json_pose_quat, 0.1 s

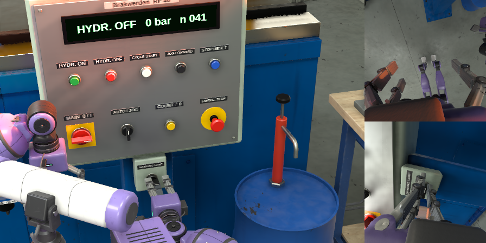R 676 -313 905, 100 0 0, 0 0 -100, 11. L 488 -9 1048, 0 0 -100, 0 -100 0, 128. Camera -824 -76 2033, 84 -18 -51, -22 -98 -2
{"right": {"position": [0.676, -0.313, 0.905], "rotation": [0.502, -0.499, 0.499, -0.500], "gripper": 0.011}, "left": {"position": [0.488, -0.009, 1.048], "rotation": [0.000, 1.000, 0.000, 0.000], "gripper": 0.128}}

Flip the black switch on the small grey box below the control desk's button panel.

{"right": {"position": [0.676, -0.313, 0.906], "rotation": [0.483, -0.517, 0.480, -0.519]}}
